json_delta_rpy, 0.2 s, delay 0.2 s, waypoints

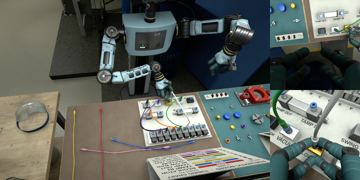R 424 70 922, 58 34 -74, 49 -87 -2, 4, tips 19 -10 130, 19 11 131, -19 5 130, -19 -5 130. L 452 269 1180, -6 1 -100, -15 -99 0, 18, tips 19 17 131, 19 -17 131, -19 -16 131, -19 17 131. Base. Camera 929 -249 1786, -56 11 -82, 16 99 3

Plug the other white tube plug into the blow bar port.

{"right": {"position": {"x": 0.5, "y": 0.9, "z": -3.3}, "rotation": {"roll": -0.5, "pitch": 0.7, "yaw": 0.5}, "grip": 0.00, "thumb": {"thumb_x": 0.0, "thumb_y": 23.0, "thumb_z": -13.0}, "index": {"index_x": 0.0, "index_y": -36.8, "index_z": -26.8}, "middle": {"middle_x": 0.0, "middle_y": -31.0, "middle_z": -23.0}, "ring": {"ring_x": 0.0, "ring_y": 31.0, "ring_z": -23.0}}, "left": {"position": {"x": 1.2, "y": 0.9, "z": -0.6}, "index": {"index_x": 0.0, "index_y": -0.1, "index_z": 0.0}, "middle": {"middle_x": 0.0, "middle_y": -0.4, "middle_z": 0.1}, "ring": {"ring_x": 0.0, "ring_y": 0.4, "ring_z": 0.1}}, "base": {"forward": 0.0, "left": -0.2, "turn_left": 0.0}}
